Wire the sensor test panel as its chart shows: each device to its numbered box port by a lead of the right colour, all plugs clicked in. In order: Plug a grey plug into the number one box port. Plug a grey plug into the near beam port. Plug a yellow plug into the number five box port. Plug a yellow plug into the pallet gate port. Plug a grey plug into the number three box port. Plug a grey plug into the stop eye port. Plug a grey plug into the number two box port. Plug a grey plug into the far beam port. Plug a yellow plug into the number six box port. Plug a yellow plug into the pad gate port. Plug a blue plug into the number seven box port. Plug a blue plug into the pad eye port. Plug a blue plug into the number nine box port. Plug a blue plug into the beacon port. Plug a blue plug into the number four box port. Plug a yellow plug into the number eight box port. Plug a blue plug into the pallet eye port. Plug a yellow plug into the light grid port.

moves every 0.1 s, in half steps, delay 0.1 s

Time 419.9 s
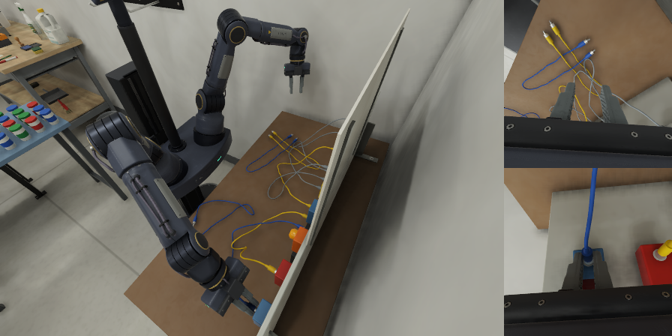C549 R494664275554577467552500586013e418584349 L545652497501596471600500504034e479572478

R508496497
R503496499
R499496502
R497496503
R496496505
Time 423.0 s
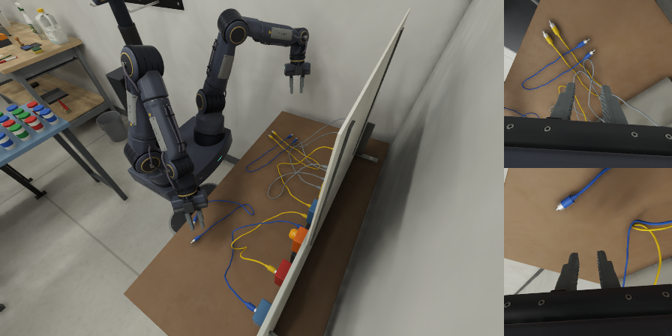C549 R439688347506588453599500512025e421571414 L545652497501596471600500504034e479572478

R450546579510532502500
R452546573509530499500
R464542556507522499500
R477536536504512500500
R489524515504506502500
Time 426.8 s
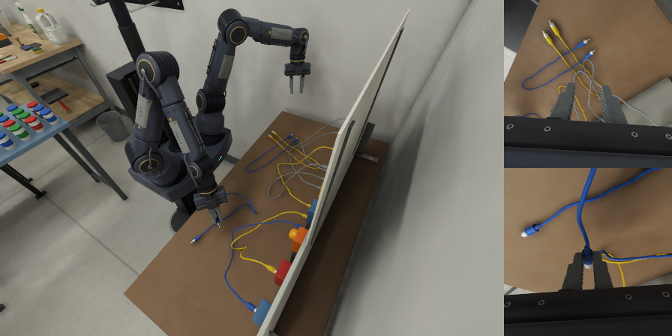C549 R463692349516591461592500539013e429573405 L545652497501596471600500504034e479572478

R588472465501462498500
R588472465500462500500
R588470465500462500500
R587470467501462498500
R587472467499462497500
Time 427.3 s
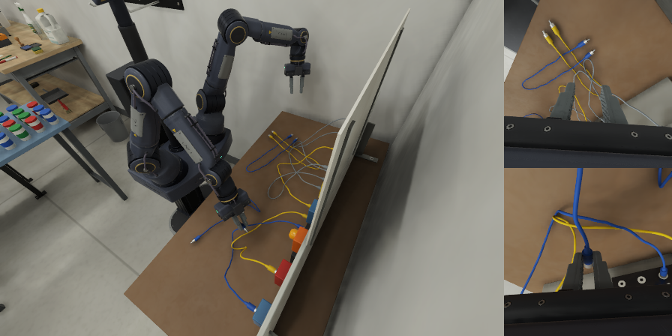C549 R491684338530591471570500572013e428574385 L545652497501596471600500504034e479572478

R585482466499464497500
R578498468501470498500
R562524471501480498500
R543546479501490498500
R533552483
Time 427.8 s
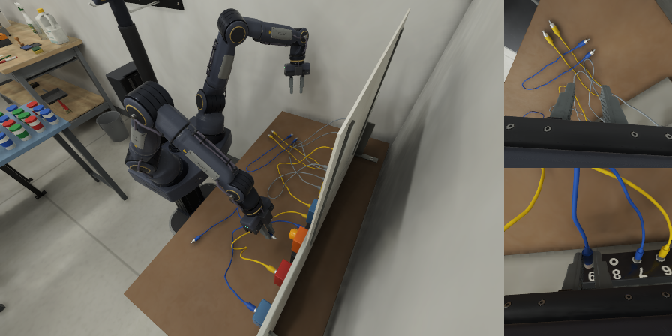C549 R509686331537590478551500586013e436582370 L545652497501596471600500504034e479572479

R528550484
R527532483
R527514483
R515500491
R503498497
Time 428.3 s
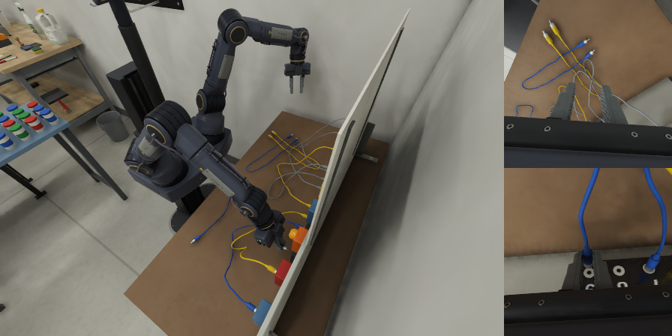C549 R517695326537590479551499586013e443590366 L545652497501596471600500504034e479572479

hold
hold
hold
R502502496
R508502492
R510500491
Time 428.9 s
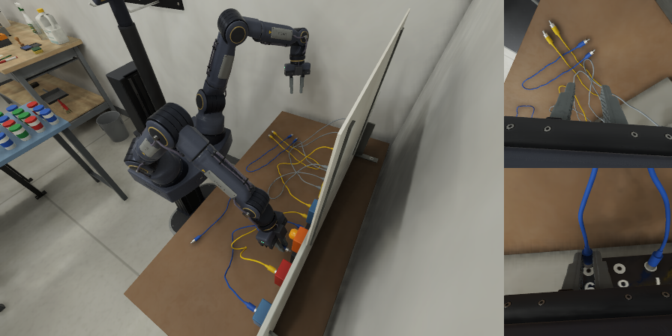C549 R518695325537590479551499586013e444591366 L545652497501596471600500504034e479572479

R512498492497500501500
R513498490
R515498491
R518498488
R521498487
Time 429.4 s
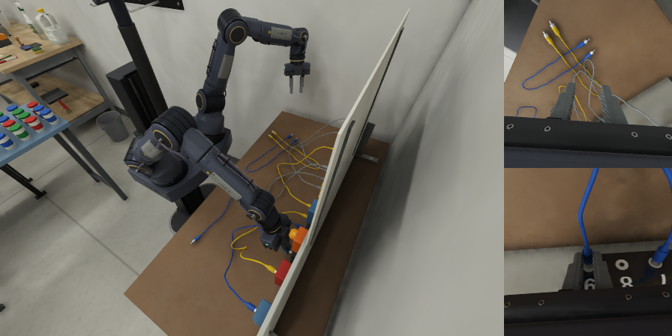C549 R521695323535591479551501586013e446594365 L545652497501596471600500504034e479572478

R518498488
hold
R507498494
R501498498
R497498501
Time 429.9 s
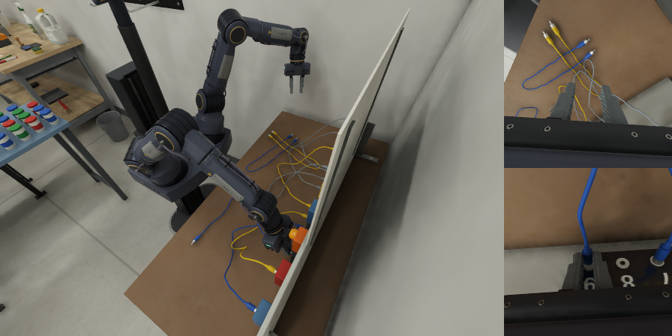C549 R522696323536591478551501586013e446594365 L545653497501596471600500504034e479572478

R495496502
hold
hold
R497496503500498500512
hold
hold
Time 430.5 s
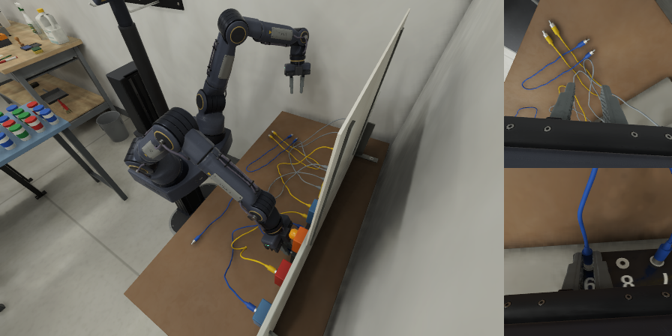C549 R522696323537590478551501586013e446593365 L545652497501596471600500504034e479572479

hold
hold
hold
R496498500
R486488507
